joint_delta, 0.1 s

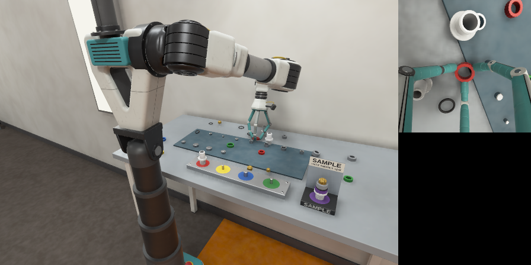R joints 68 31 -83 50 -96 89 73, 580 -222 16, -27 1 -96, -55 82 17, 30, tips 0 -22 198, 19 12 198, -17 10 198. Torso joints 505. Base. Camera -466 -507 561, 78 47 -42, 48 -87 -8

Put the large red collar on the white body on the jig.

R520509504520506524510485t500515496i479487492m521490492 B500500500
